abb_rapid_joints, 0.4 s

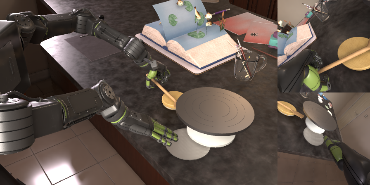R joints 109 24 -118 106 -117 49 -106, 505 -20 104, 1 0 -100, 92 39 1, 28, tips 55 104 74, 26 141 100, 4 153 102, -18 147 95, -39 121 88. L joints 57 67 -67 103 39 -80 85, 500 416 21, 0 -1 -100, -70 -71 1, 20, tips 17 -22 107, 17 -72 108, 6 -43 74, -10 -41 64, -22 -39 57. Torso joints 474. Camera 644 -732 794, -16 81 -57, 98 18 -1
T_ROB_R: MoveAbsJ [109.3,24.2,-117.9,106.5,-117.4,49.3,-106.0], vmax, fine, tool0;
T_ROB_R: g_MoveTo 27.9;
T_ROB_R: Set_thumb [55.4,104.1,74.4];
T_ROB_R: Set_index [26.2,140.7,100.5];
T_ROB_R: Set_middle [4.0,153.2,102.3];
T_ROB_R: Set_ring [-17.7,147.3,94.9];
T_ROB_R: Set_little [-39.4,120.8,88.0];
T_ROB_L: MoveAbsJ [56.6,66.5,-67.3,103.3,39.0,-79.9,85.4], vmax, fine, tool0;
T_ROB_L: g_MoveTo 20.1;
T_ROB_L: Set_thumb [17.1,-22.5,106.9];
T_ROB_L: Set_index [16.9,-71.8,107.5];
T_ROB_L: Set_middle [6.2,-43.4,73.5];
T_ROB_L: Set_ring [-9.8,-41.5,64.0];
T_ROB_L: Set_little [-21.7,-38.9,57.3];
Set_torso [474.4];

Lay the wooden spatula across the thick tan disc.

T_ROB_R: Set_thumb [55.2,104.2,74.3];
T_ROB_R: Set_index [26.5,143.5,96.9];
T_ROB_R: Set_middle [4.1,152.6,102.8];
T_ROB_R: Set_ring [-17.6,147.5,94.9];
T_ROB_R: Set_little [-39.7,122.3,85.4];
T_ROB_L: MoveAbsJ [57.2,66.8,-66.9,103.7,39.5,-80.7,85.0], vmax, fine, tool0;
T_ROB_L: g_MoveTo 20.3;
T_ROB_L: Set_thumb [17.0,-22.6,106.9];
T_ROB_L: Set_index [17.3,-71.2,107.6];
T_ROB_L: Set_middle [6.0,-43.3,74.3];
T_ROB_L: Set_ring [-9.8,-40.2,65.8];
T_ROB_L: Set_little [-20.7,-38.9,59.1];
